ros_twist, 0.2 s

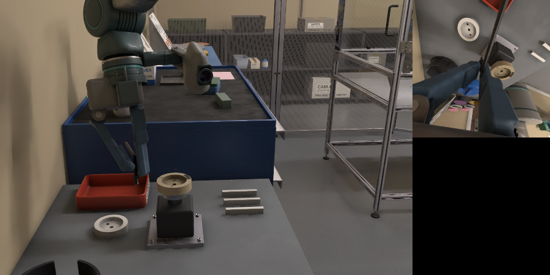R 573 -237 119, -20 30 -93, -89 -45 5, 5. Camera 354 342 392, 17 -92 -34, -98 -18 0

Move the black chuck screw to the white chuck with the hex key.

twist: {linear: {x: 0.152, y: 0.022, z: -0.163}, angular: {x: -0.01, y: 0.17, z: -0.81}}
gripper: {position: 0.000}
